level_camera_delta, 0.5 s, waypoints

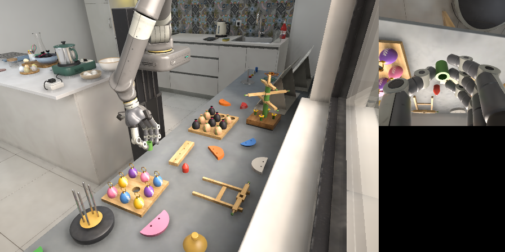R -199 556 884, 27 96 -8, 41 -4 91, 23, tips 0 -23 175, 30 18 177, 0 23 178, -30 19 177. Base. Camera 1451, -2 48 88, 100 3 0

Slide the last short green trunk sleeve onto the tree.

R576435495500500500485t500503499i500500500m500494498r500501500 B500500500
